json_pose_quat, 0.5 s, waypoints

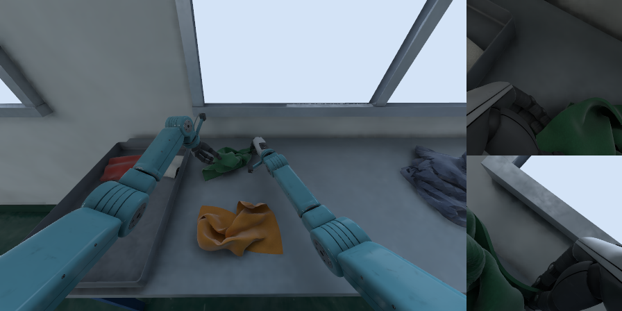R 783 -95 33, 62 18 -76, 76 10 65, 0, tips 14 38 126, 21 50 126, 4 51 125. L 687 76 56, -1 -78 -63, -43 -56 71, 36, tips 15 -21 124, 21 -73 125, 4 -73 125. Base. Head 0 40. Camera 183 0 499, 77 0 -64, 0 -100 0
{"right": {"position": [0.783, -0.095, 0.033], "rotation": [0.192, 0.605, 0.717, 0.289], "gripper": 0.000, "thumb": [0.014, 0.038, 0.126], "index": [0.021, 0.050, 0.126], "middle": [0.004, 0.051, 0.125]}, "left": {"position": [0.687, 0.076, 0.056], "rotation": [0.422, 0.879, -0.203, 0.091], "gripper": 0.036, "thumb": [0.015, -0.021, 0.124], "index": [0.021, -0.073, 0.125], "middle": [0.004, -0.073, 0.125]}, "base": [0.000, 0.000, 0.000], "head": [0.000, 0.699]}

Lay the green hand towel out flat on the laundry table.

{"right": {"thumb": [0.019, 0.072, 0.110], "index": [0.019, 0.029, 0.116], "middle": [0.005, 0.041, 0.120]}, "left": {"position": [0.682, 0.068, 0.069], "gripper": 0.021, "thumb": [0.016, -0.034, 0.122], "index": [0.021, -0.065, 0.124], "middle": [0.004, -0.069, 0.124]}}
